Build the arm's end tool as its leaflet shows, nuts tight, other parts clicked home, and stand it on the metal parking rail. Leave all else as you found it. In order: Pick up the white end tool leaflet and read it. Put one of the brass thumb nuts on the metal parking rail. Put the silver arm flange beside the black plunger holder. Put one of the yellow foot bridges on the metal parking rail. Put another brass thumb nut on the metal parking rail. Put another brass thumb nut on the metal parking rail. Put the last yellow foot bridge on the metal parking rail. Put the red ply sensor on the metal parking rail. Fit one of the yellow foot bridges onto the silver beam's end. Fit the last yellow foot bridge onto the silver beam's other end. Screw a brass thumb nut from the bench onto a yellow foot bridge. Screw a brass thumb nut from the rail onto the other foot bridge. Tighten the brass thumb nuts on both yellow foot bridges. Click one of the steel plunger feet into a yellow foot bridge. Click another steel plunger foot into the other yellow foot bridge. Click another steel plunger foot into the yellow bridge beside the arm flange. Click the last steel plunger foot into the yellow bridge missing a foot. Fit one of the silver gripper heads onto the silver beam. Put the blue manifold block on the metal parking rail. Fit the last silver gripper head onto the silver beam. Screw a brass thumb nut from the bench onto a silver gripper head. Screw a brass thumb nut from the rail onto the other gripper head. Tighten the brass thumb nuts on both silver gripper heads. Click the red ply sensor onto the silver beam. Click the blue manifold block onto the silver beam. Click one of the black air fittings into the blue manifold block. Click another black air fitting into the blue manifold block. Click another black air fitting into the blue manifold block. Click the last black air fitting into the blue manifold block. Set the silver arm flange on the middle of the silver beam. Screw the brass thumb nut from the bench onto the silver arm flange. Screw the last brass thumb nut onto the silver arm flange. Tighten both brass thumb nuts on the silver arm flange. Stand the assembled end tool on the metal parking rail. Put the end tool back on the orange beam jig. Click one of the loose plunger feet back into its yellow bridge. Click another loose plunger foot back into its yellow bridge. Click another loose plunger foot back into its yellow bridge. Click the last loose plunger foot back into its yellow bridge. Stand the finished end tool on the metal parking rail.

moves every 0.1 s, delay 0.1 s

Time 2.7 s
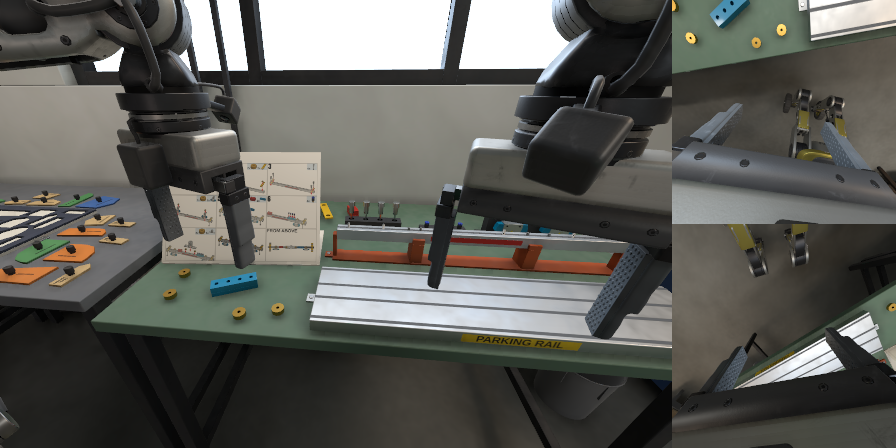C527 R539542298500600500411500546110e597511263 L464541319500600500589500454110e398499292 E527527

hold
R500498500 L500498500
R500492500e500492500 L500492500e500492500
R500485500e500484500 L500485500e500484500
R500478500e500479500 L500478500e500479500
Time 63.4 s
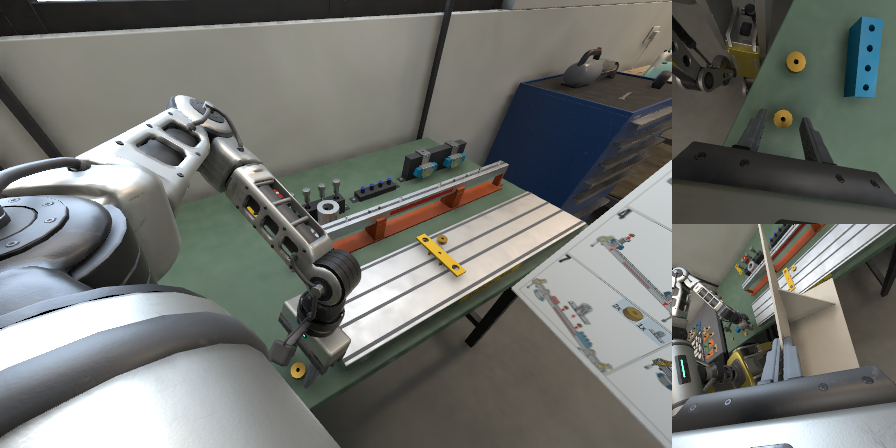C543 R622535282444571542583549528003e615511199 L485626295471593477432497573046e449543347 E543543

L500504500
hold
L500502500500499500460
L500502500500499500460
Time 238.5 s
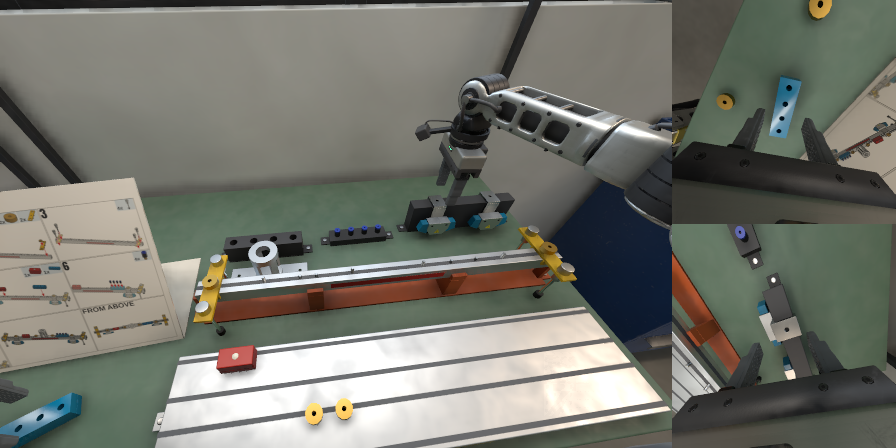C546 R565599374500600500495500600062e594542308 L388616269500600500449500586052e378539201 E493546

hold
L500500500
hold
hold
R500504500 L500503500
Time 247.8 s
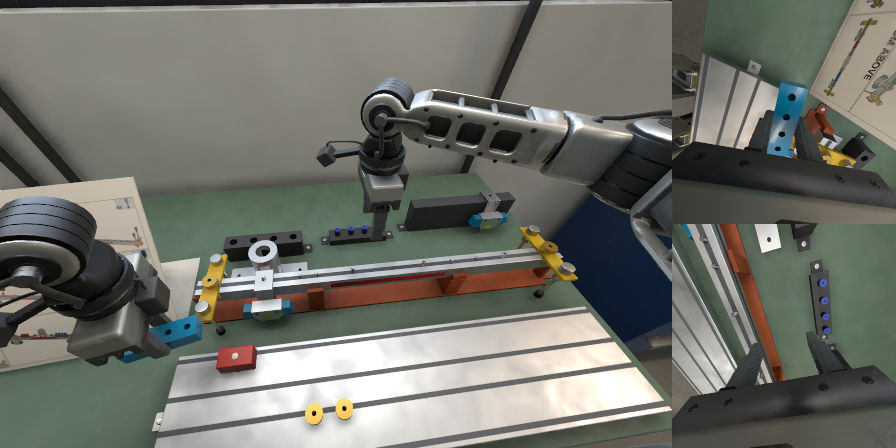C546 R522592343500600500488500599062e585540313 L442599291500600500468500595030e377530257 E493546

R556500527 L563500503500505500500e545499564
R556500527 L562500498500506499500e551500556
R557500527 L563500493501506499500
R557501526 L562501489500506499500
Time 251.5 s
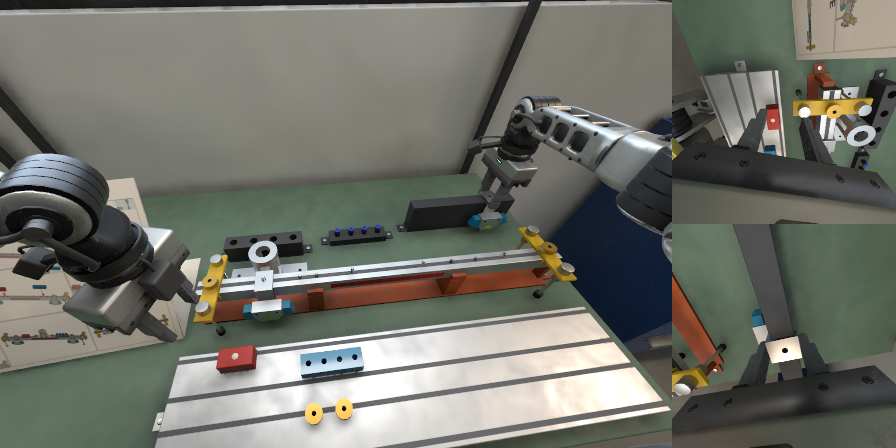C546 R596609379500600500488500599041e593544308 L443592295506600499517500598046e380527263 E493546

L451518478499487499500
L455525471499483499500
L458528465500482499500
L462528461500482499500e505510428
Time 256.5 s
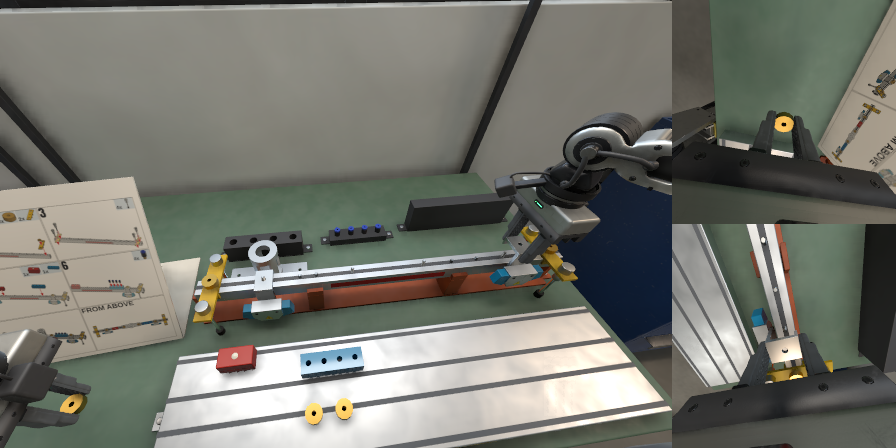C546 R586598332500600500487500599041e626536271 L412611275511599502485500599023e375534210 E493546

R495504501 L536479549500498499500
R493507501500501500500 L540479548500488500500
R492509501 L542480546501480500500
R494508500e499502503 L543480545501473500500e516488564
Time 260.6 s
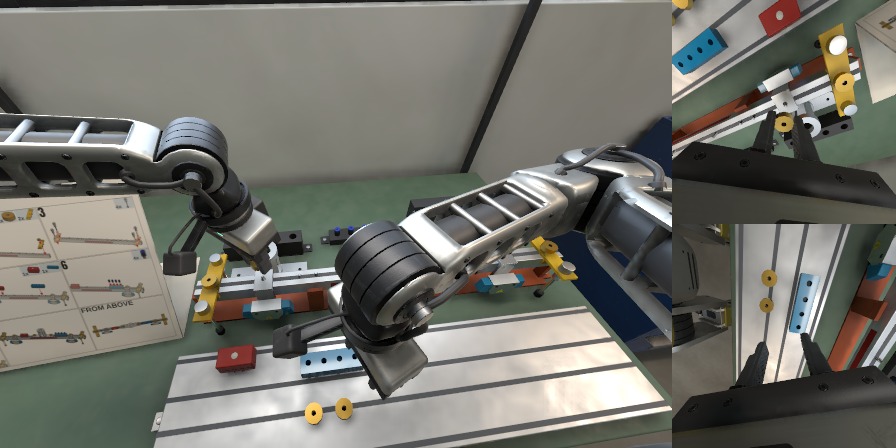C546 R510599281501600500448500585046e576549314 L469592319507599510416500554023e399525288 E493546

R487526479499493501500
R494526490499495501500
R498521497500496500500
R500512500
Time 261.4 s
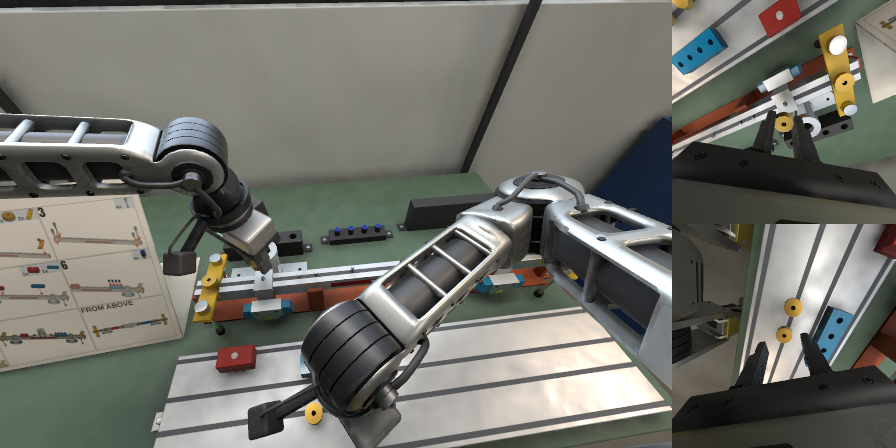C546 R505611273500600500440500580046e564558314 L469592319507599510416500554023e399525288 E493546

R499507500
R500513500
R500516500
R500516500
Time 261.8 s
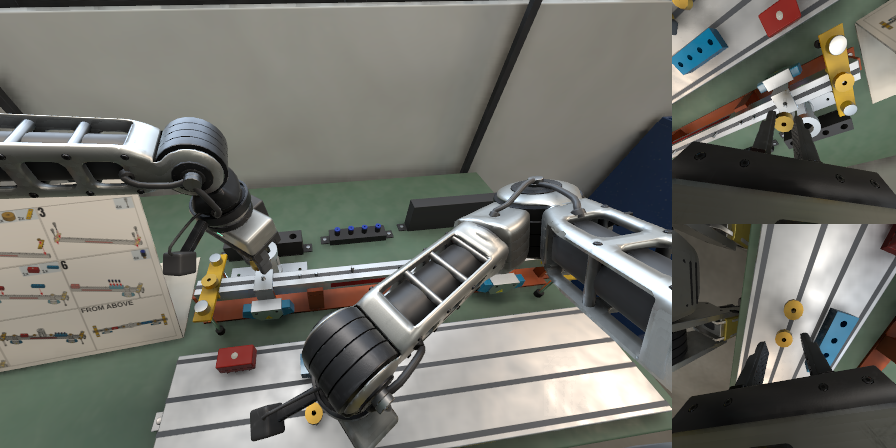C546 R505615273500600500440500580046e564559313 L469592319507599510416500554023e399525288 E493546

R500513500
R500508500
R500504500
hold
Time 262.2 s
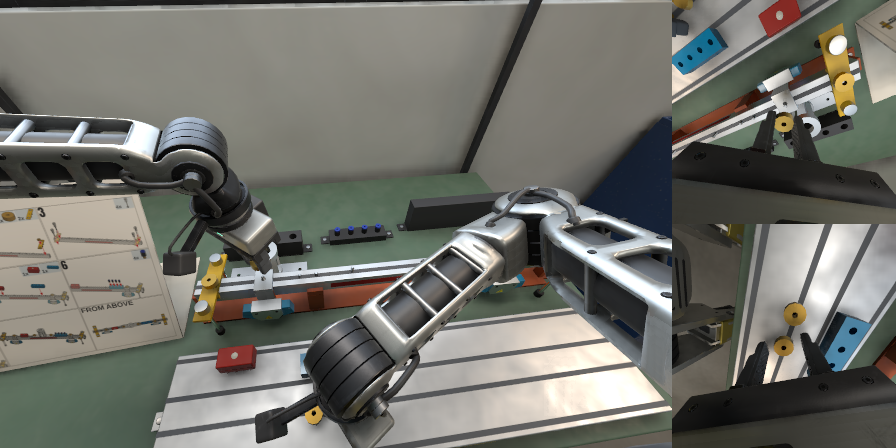C546 R504620273500600500440500580046e564562312 L469592319507599510416500554023e399525288 E493546

hold
R500500500500500500460
R500500500500500500460
R500500500500500500472
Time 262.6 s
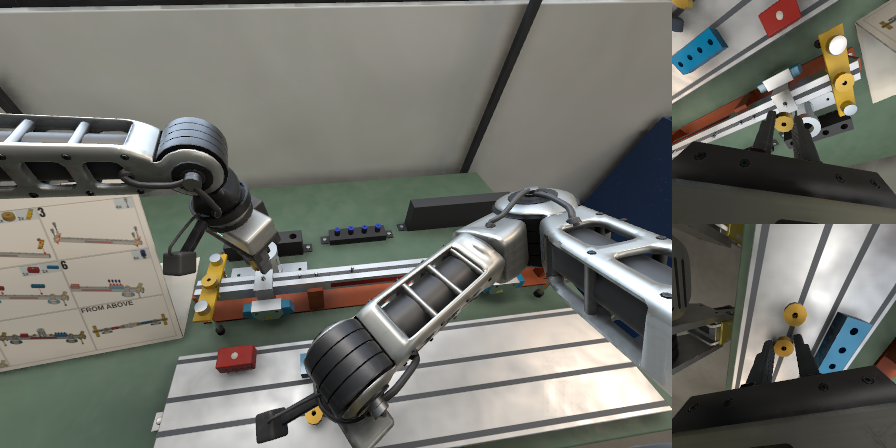C546 R504620273500600500440500580028e565562312 L469592319507599510416500554023e399525288 E493546

hold
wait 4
R500495500
R502489501500499500500
R506477505500496500500
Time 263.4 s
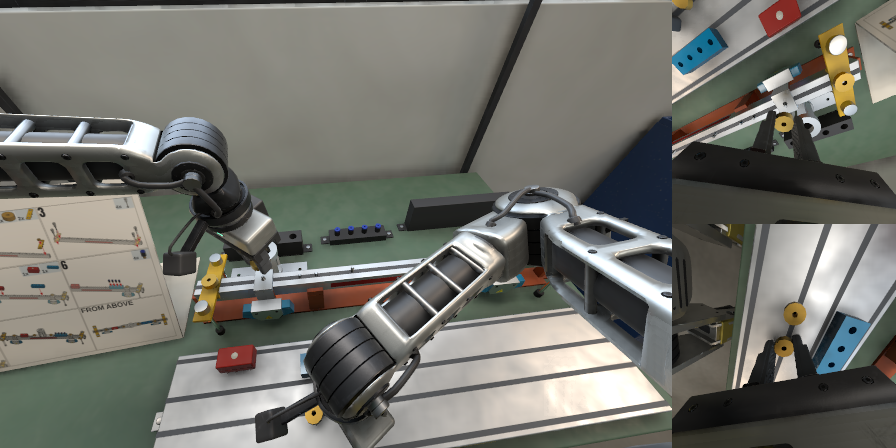C546 R505618273500600500440500580024e565562312 L469592319507599510416500554023e399525288 E493546

R512466509500492500500
R518457515500488500500
R523454520500484500500
R524460528500483500500
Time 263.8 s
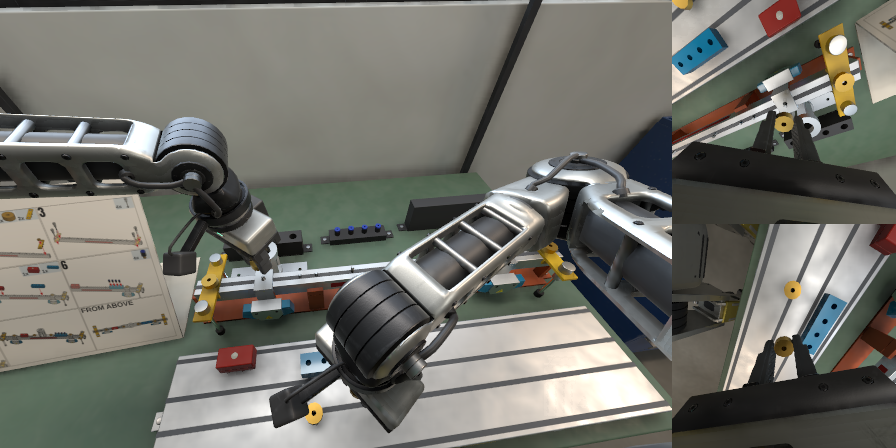C546 R510603278500600501429499570024e570552315 L469592319507599510416500554023e399525288 E493546

R525471536500482500500
R525484546500482499500
R527494552500482499500e544486479
R532499551500482500500e542490475
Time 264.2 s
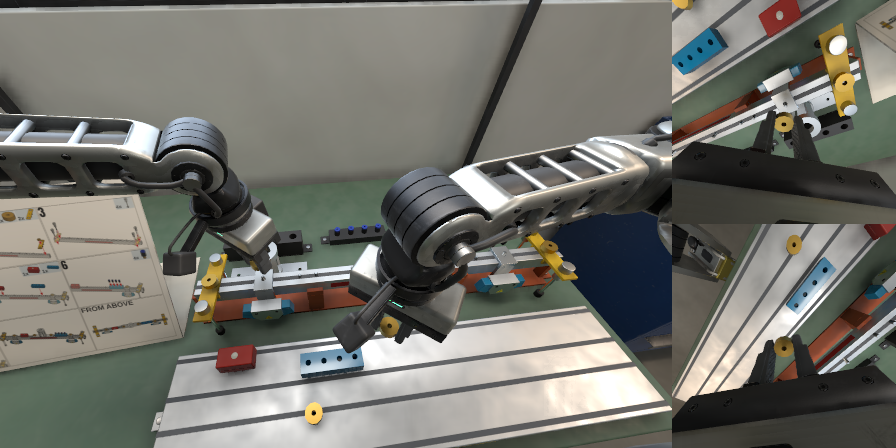C546 R521592294500600500413500550024e590539311 L469592319507599510416500554023e399525288 E493546

R538500547500482500500e539493473
R544500542501482500500e537495470
R548500538501482500500e533494469
R552500533501482499500
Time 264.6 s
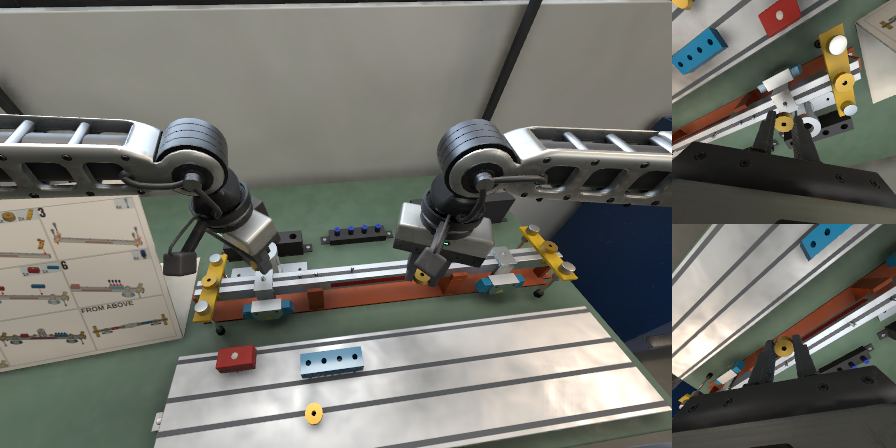C546 R538592314499600500403499525024e607536299 L469592319507599510416500554023e399525288 E493546

R555500529500482499500
R557500525500482499500
R558500521500482500500
R556500518501483500500
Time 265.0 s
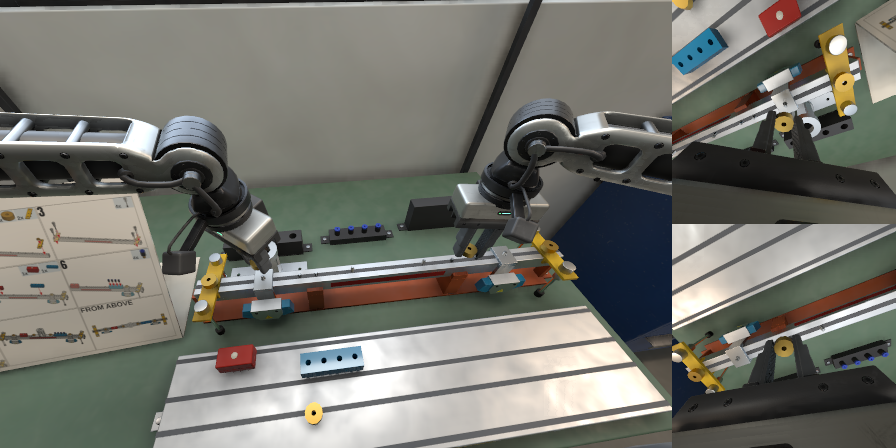C546 R562592326499600500400499500024e619534285 L469592319507599510416500554023e399525288 E493546

R552500516501484499500
R539500512500488499500
R525500508500492499500
R512500503
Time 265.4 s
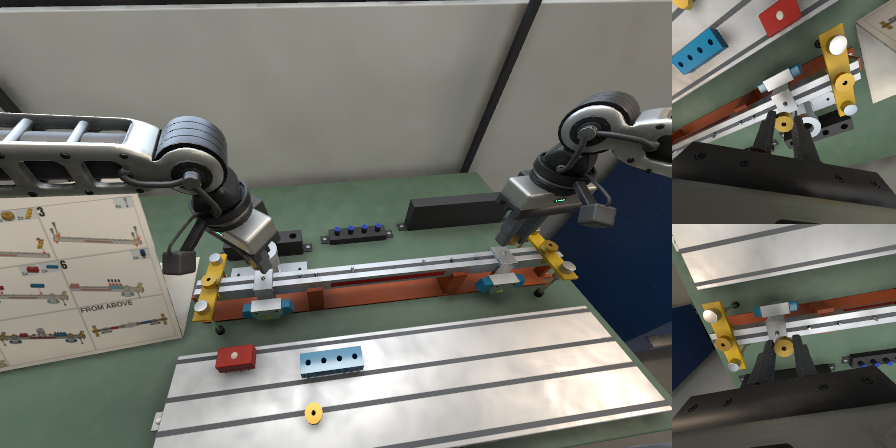C546 R581592332499600500402499480024e625534275 L469592319507599510416500554023e399525288 E493546

hold
hold
hold
hold
L500503500
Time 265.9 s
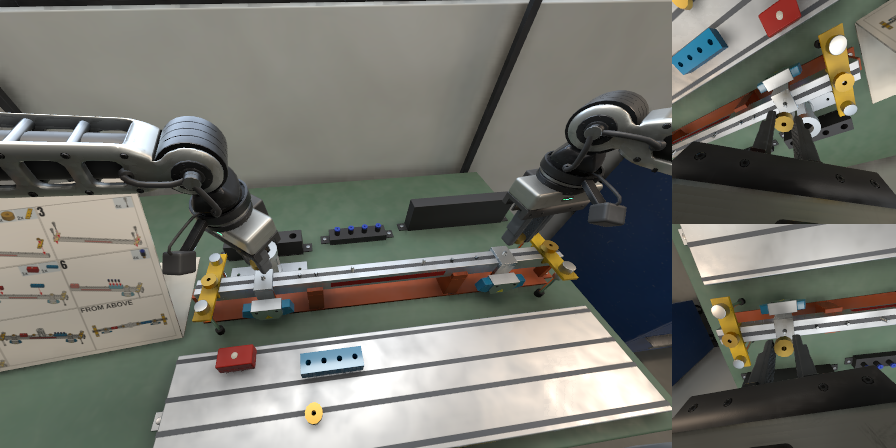C546 R583592332500600500402500478024e625534273 L469592319507599510416500554023e399525288 E493546

R500500500500499500500 L500506500
R500504500500498500500 L499510500
R499508500500496500500 L499513500
R499513500500494500500 L500514500
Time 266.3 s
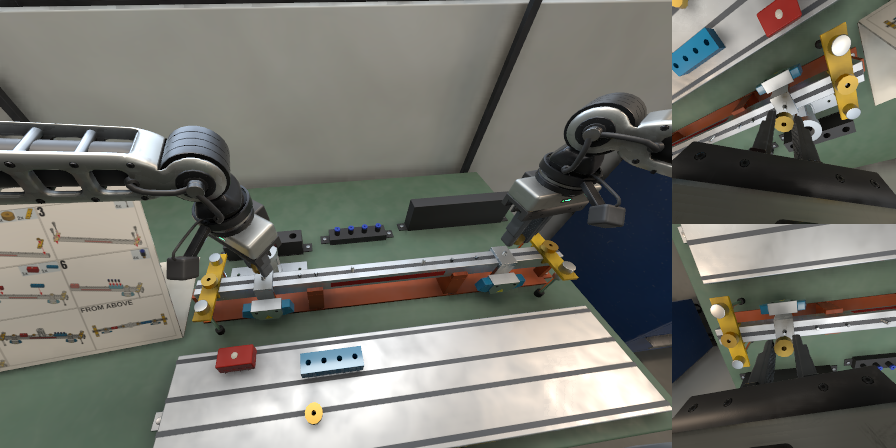C546 R583593332500600500403500476024e625534273 L469595319507599510416500555023e399526288 E493546

R499516500500493500500 L500513500
R500516499500495500500 L500510500
R500512499 L500507500
R500507500 L500504500
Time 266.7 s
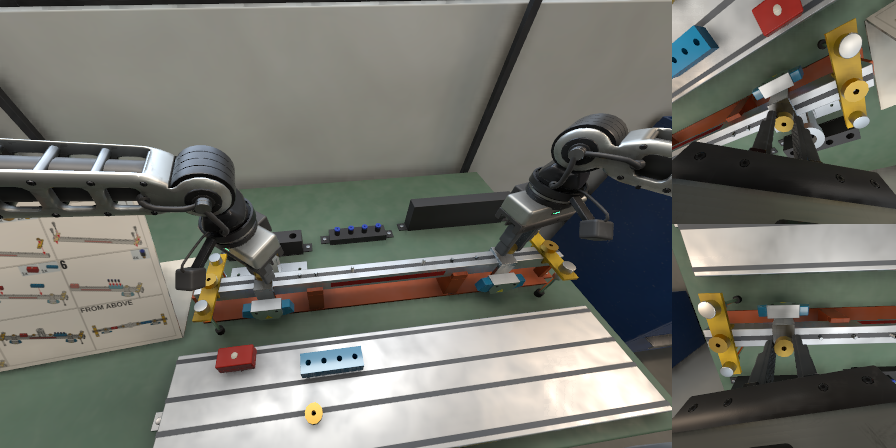C546 R583599332500600500405500468024e625535274 L469600319507599510416500554023e400529288 E493546

R500504501 L500504500
R500502500
hold
hold
L501501500501500500515
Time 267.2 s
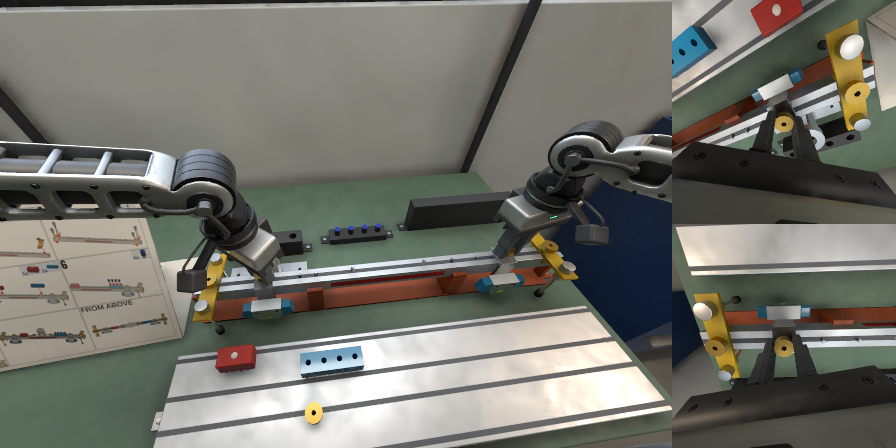C546 R583601332500600500405500468024e625536274 L469601319506599510416500554023e400529289 E493546

L501501500501500500510
L500501500
hold
R499500500500512500500 L499500500498488500500
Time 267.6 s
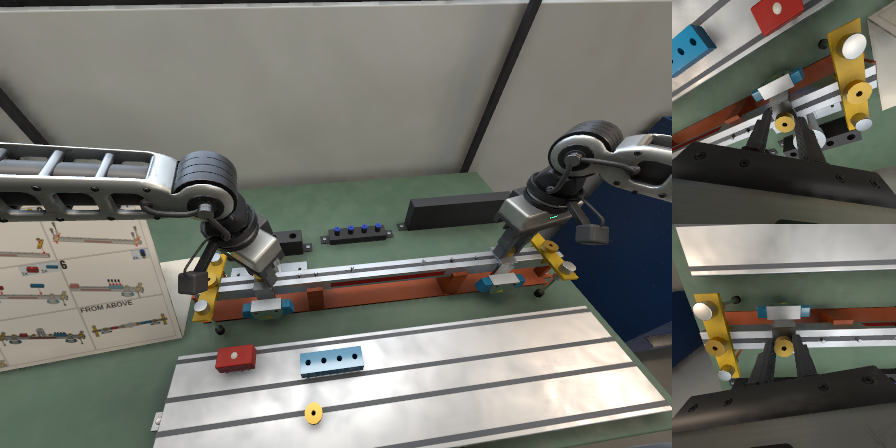C546 R583601332500600500405500468024e625536274 L469601319506599511416499554033e400529289 E493546

R499500500500535501500e500498500 L499500500496465501500
R499500500500551501500 L499500501495449501500
R499500500500557500500 L500500500495444501500
R499500500500558500500 L500500500495443500500
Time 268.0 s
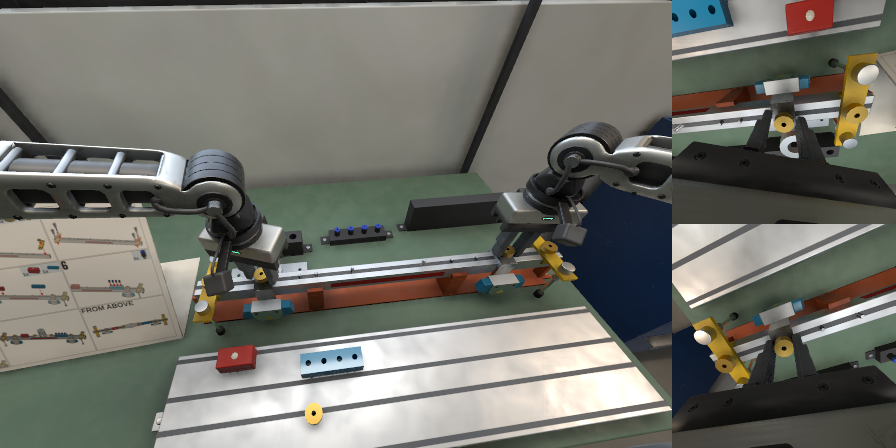C546 R583602332500600500401500511024e625536274 L469602319501600508401500514033e402530290 E493546

R499500500500558501500 L501500500495443498500e505501503
R499500500500558500500 L500500500496443498500
R500500500500558500500e500497501 L500500500498443499500
R500500500500558501500 L500500499500443499500
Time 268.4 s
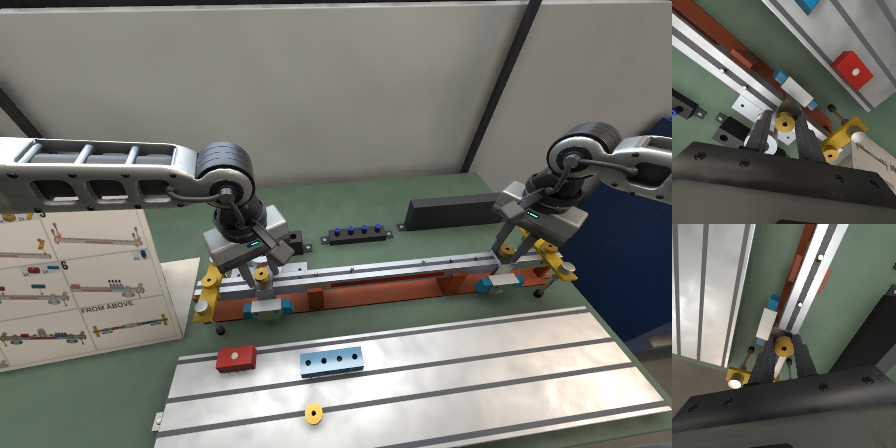C546 R583602332500600500443500582024e625536274 L469602319499600500424500435033e404531292 E493546

R500500500500558500500 L500500500500443500500
R500500500500558500500 L500500500500456500500
R500500500501558500500 L500500500500478500500
R500500500501558500500
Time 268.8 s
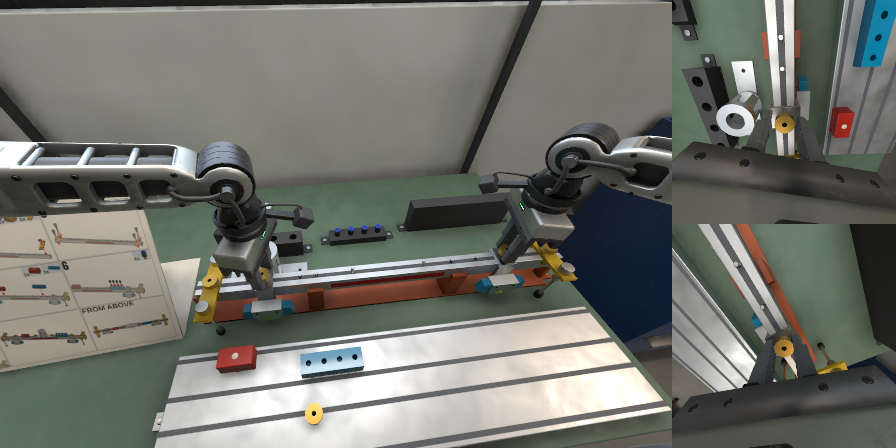C546 R583602332500600500525500597024e625536274 L469602319500600500491500400033e404533292 E493546

R500500500500558500500
R500500500500558500500
R500500500500558500500
R500500500500558500500e500498501
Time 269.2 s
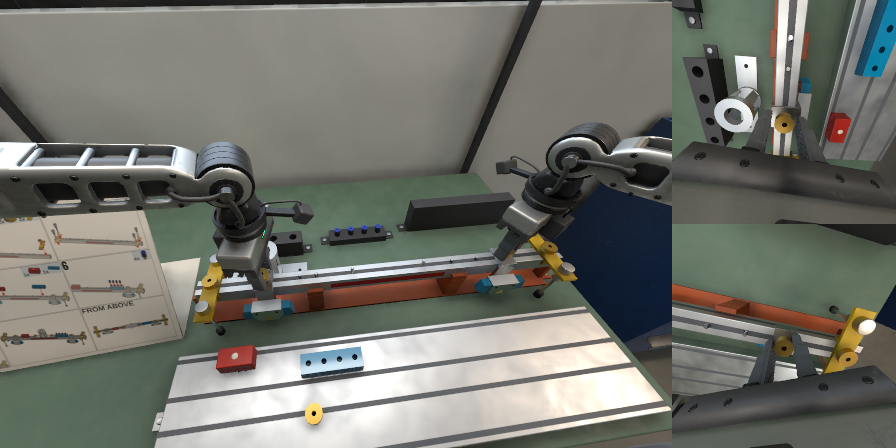C546 R583602332500600500589500545024e625537274 L469602319500600500496500400033e403533291 E493546

R500500500500558500500
R500500500500557500500
R499500500500557500500
R499500500500558500500
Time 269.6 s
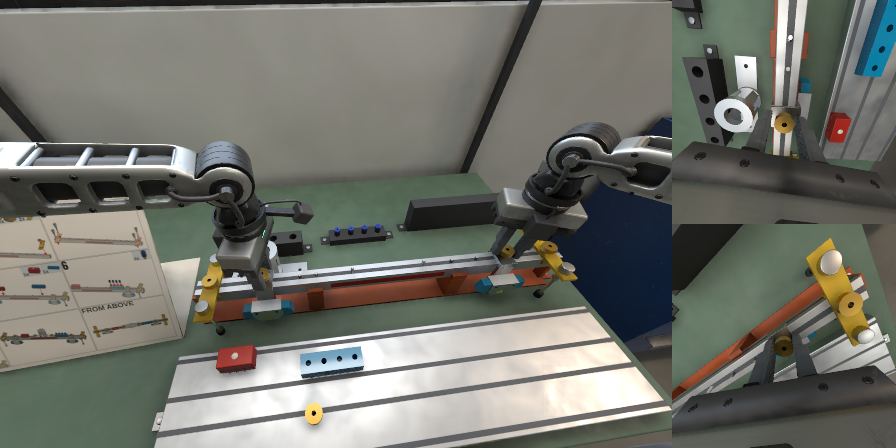C546 R583602332500600500593500462024e625537274 L469602319500600500496500400033e403533291 E493546

R499500500500558500500
R499500499500558500500e500498501 L500500500
R499500500500558500500
R499500500500558501500
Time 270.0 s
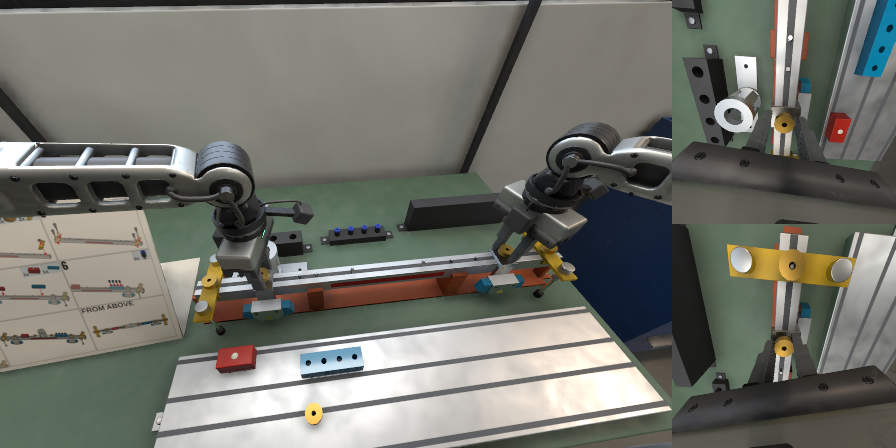C546 R583602332500600500532500405024e625536274 L469602319500600500496500400033e403533291 E493546

R500500500500558501500
R500500500500545500500
R500500500500522500500
hold
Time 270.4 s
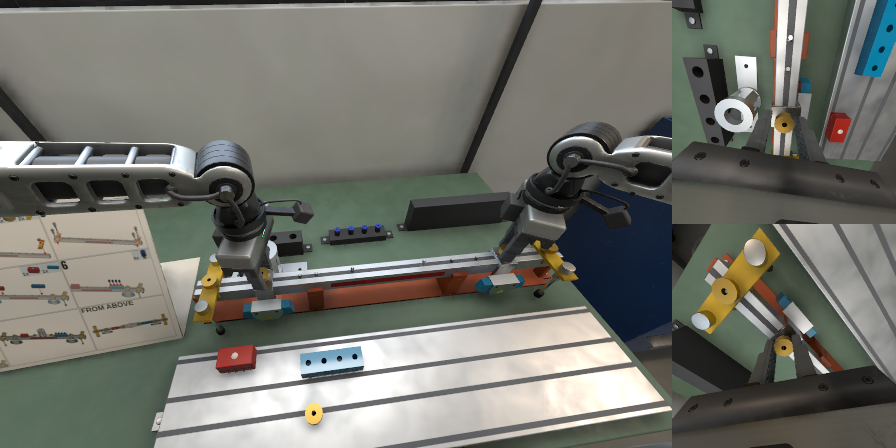C546 R583602332500600500456500410023e625537274 L469601319500600500496500400033e403533291 E493546

hold
R500500500500500500514 L500500500500500500467
R500500500500500500510
hold
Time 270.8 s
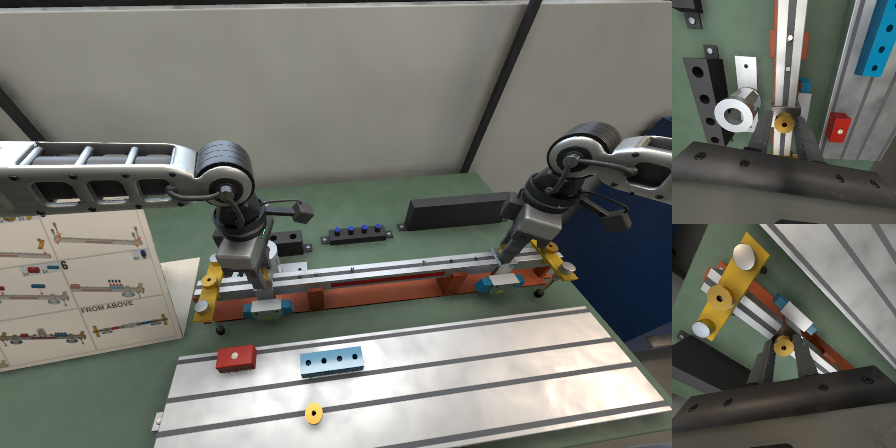C546 R583602332500600500451500413037e625537274 L469601319500600500496500400025e403533292 E493546

hold
R500500500500496500500 L500500500500504500500
R500500500500477500500 L500500500500524500500
R500500500500456500500 L500500500500545500500e500497501
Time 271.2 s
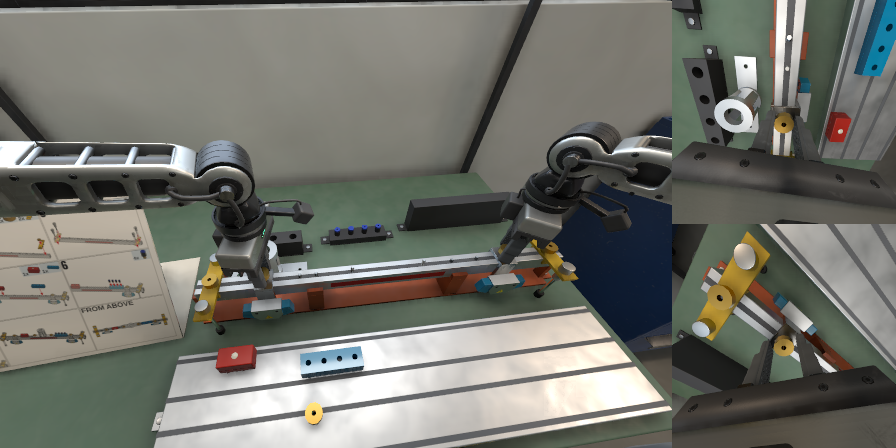C546 R583602332500600500453500412033e625537274 L469601319500600500493500400025e403533292 E493546

R500500499500445500500 L500500500500555500500
R500500500500443500500 L500500500500557500500
R500500500500443500500 L500500500500558500500
R500500500500443500500e500497501 L500500500500558500500e501496501
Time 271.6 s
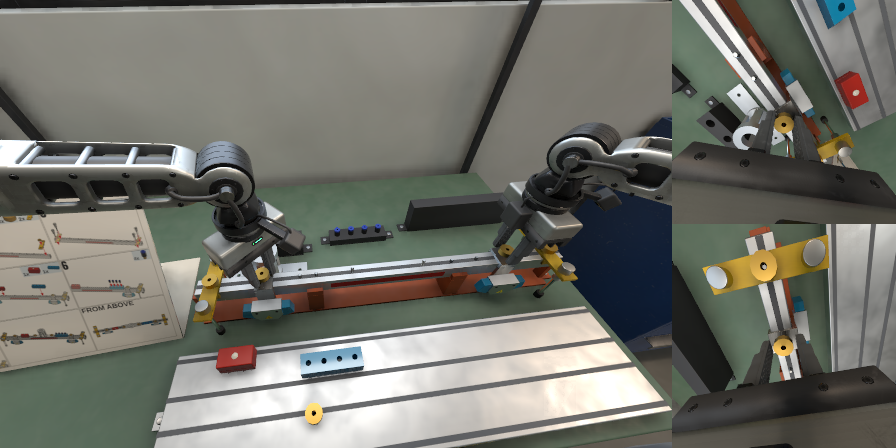C546 R583602332500600500524500403033e625537274 L469602319500600500428500431025e404532292 E493546

R500500500500443500500 L500500501500558500500
R500500500500443500500 L500500501500558500500
R500500500500443500500 L501500501500558500500
R500500501500443500500 L501500500500558500500
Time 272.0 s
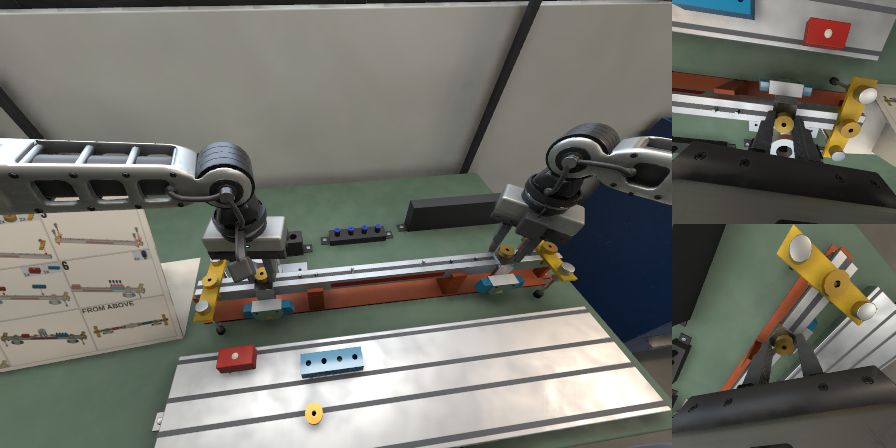C546 R583602332500600500588500453033e625537274 L469602319500600500400500509025e404532292 E493546

R500500500500443500500 L501500500500558500500e500498500
R501500500500443500500 L501500500500558500500
R501500500500443500500e500497501 L501500500500558500500
R500500500500443500500 L501500500500558500500
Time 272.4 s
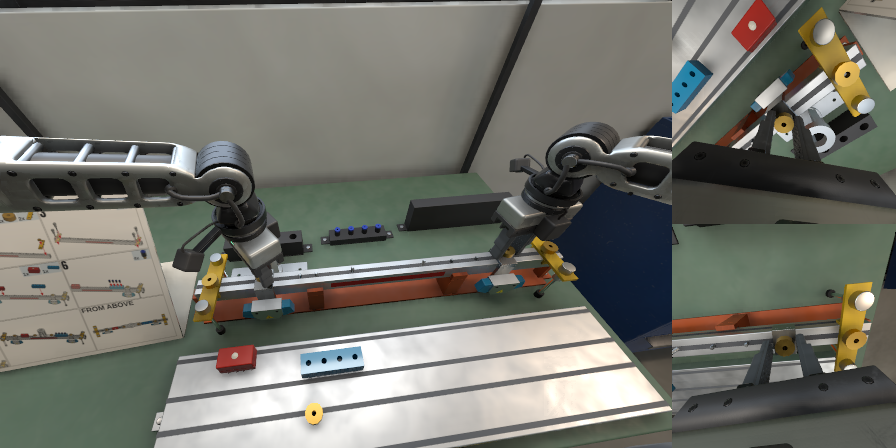C546 R583602332500600500594500535033e625537274 L469602319500600500441500581025e404531292 E493546

R500500500500443500500 L501501500500558500500e502497501
R500500500500443500500 L501501500500558500500
R500500500500443500500 L501501500500558500500
R500500500500443500500 L501501500500558500500
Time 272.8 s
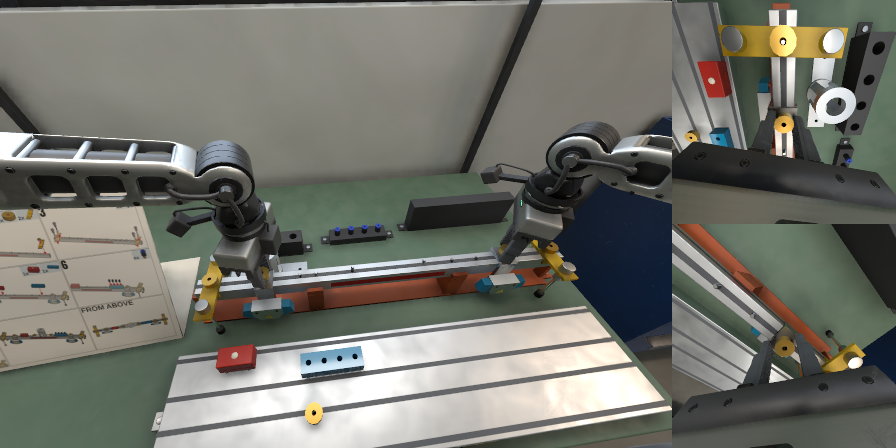C546 R583601332501600500546500589033e625536275 L469601319500600500512500599025e404530292 E493546

R500500500500443500500 L501501500500558500500
R500500500500443500500e500497500 L501501499500558500500e501497500
R500500500500443500500 L501501499499558500500
R500500501500443500500 L501501499499558500500
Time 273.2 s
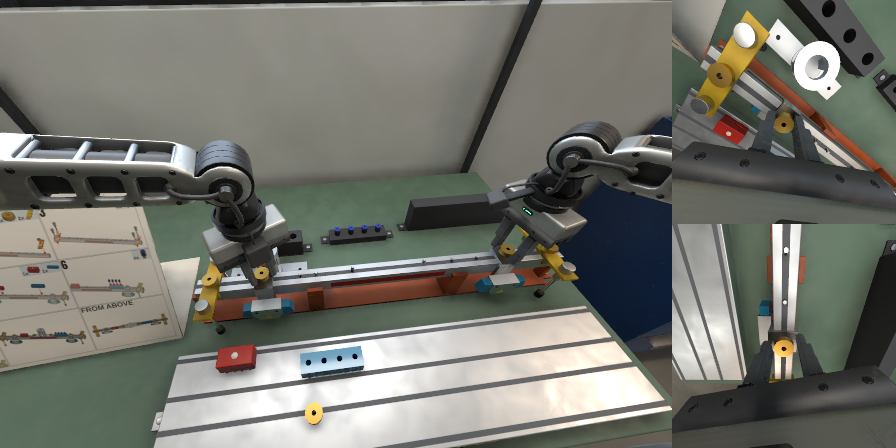C546 R583601332500600500454500589033e625536274 L469602319500600501588500547025e404530292 E493546

R500501500499443500500 L501501499500558500500
R500500500499442500500 L501501499500558500500
R500500500500442500500 L501501499500558500500
R500500500500447500500 L500501499499554500500e502497501
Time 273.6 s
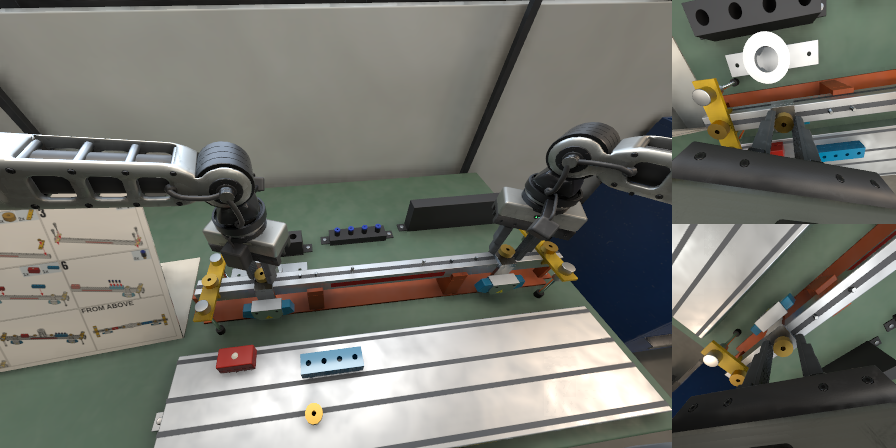C546 R583602332500600500403500525033e625536274 L469602319500600500593500464025e404530292 E493546

R501500500500467500500 L500501499500535500500
R501500500500488500500 L500501499500513500500
R500500500500498500500
hold
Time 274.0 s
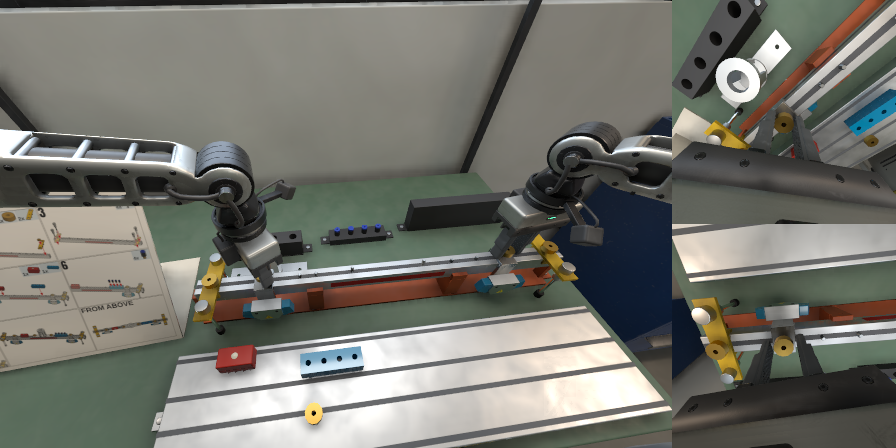C546 R583602332500600500403500474033e625536274 L469602319500600500563500422025e404529292 E493546

R500500500500500500467 L500501500500500500515
L500501500500500500508
L500500500
hold
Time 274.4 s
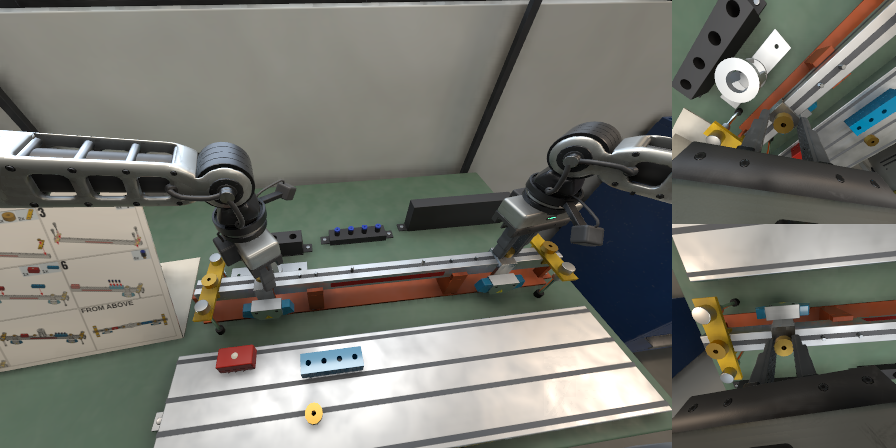C546 R583602332500600500403500474023e625536274 L469602319500600500563500422033e404529292 E493546

R500500500500504500500 L500499500500496500500
R500500500500524500500 L500499500500477500500
R500500500500545500500e500497501 L500500500500455500500
R500500500500555500500 L500500500500445500500
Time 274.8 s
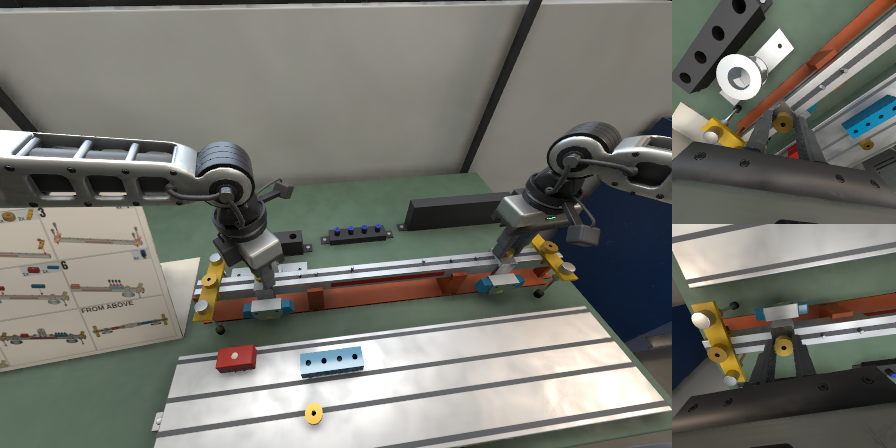C546 R583602332500600500401500488023e625536274 L469602319500600500573500432033e404529292 E493546

R500500500500557500500 L500500501500443500500
R500500500500557500500 L500500500500443500500
R499500500500557500500 L500500500500443500500
R499500500500557500500 L500500500500443500500e500498500
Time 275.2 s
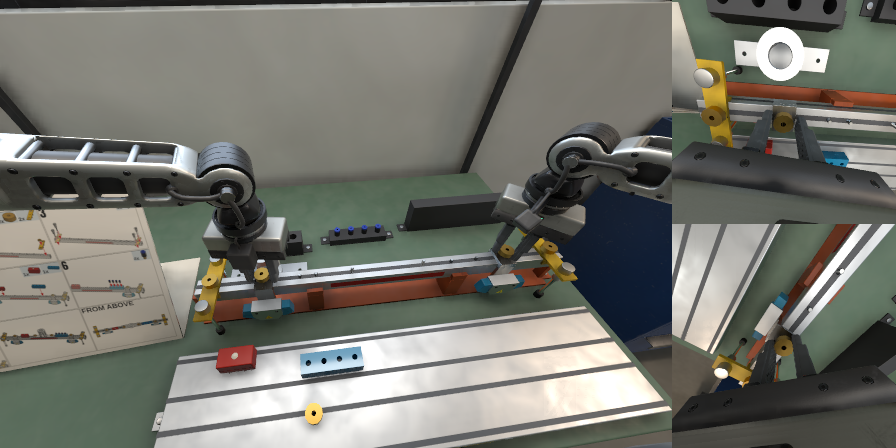C546 R583602332500600500424500565023e625536274 L469602319500600500600500508033e404530292 E493546

R499500500500557500500 L500500501500443500500
R499500500500557500500 L500500500500443500500
R499500500500557500500 L500500500500443500500
R499500500500558500500 L500500500500443500500
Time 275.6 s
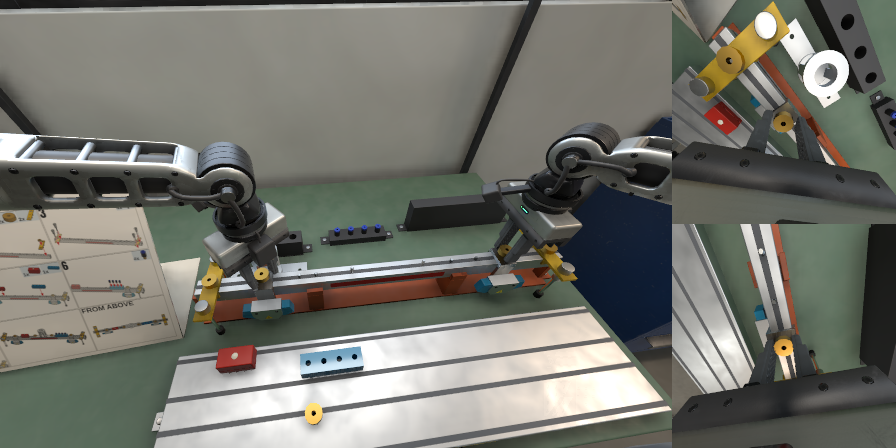C546 R583602332500600500498500600023e624537274 L469602319500600500561500580033e404530292 E493546

R499500500500558500500e500496501 L500500500500443500500e501499499
R499500500500557500500 L499500500500443500500
R500500500500557500500 L500500500501443500500
R500500500500557500500 L500500500500443500500
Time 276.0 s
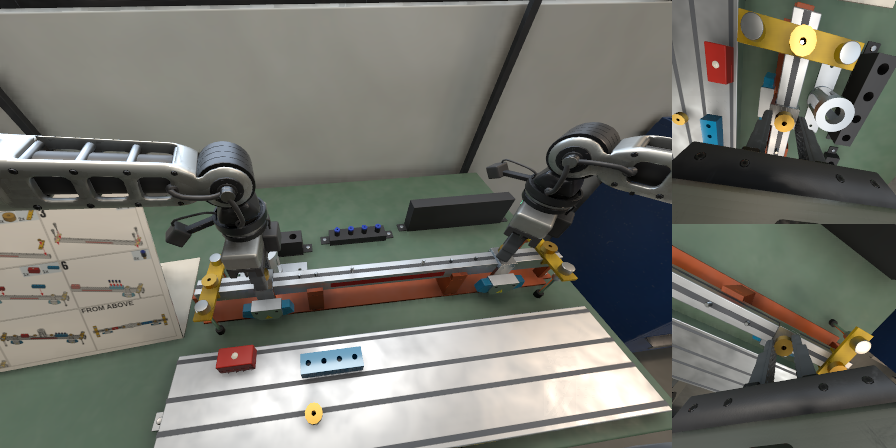C546 R583602332500600500573500568023e624536274 L469602319500600500481500598033e404530292 E493546

R500500500500557500500 L500500500500443500500
R500500500500557500500 L500500500500442500500e500499500
R500500500500558500500 L500500500500443500500
R500500500500558500500 L500500500500443500500
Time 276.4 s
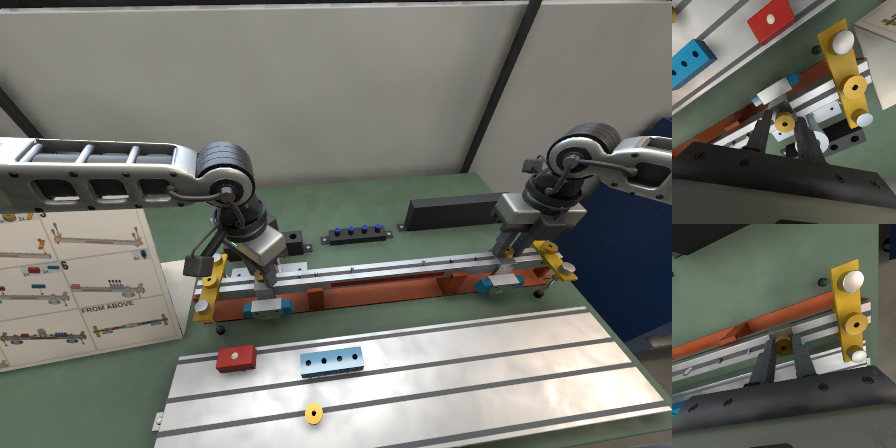C546 R583602332500600500600500491023e625536274 L469602319500600500414500551033e404531292 E493546

R500500500500557500500 L499500500500443500500
R500500500500557500500 L500500500500443500500
R500500500500557500500 L500500500500443500500e501500500
R500500500500557500500 L500500500500443500500
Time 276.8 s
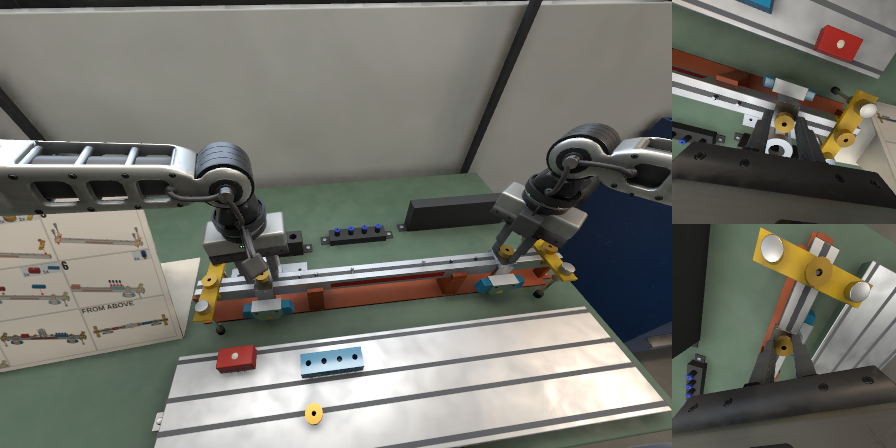C546 R583602332500600500559500419023e625537274 L469602319500600500405500470033e404532292 E493546

R500500500500558500500e500498501 L500500500500443500500
R500500500500558500500 L500500500500443500500
R500500500500553500500 L500500500500447500500
R500500500500534500500 L500500500499466500500
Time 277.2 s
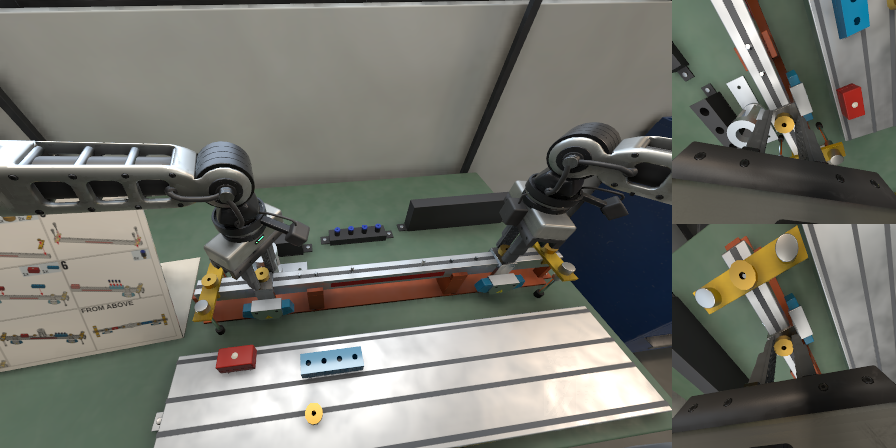C546 R583602332500600500478500402023e625536274 L469602319500600500459500409033e404532291 E493546

L500500500499487500500
hold
hold
R500500500500500500515 L500500500500500500467
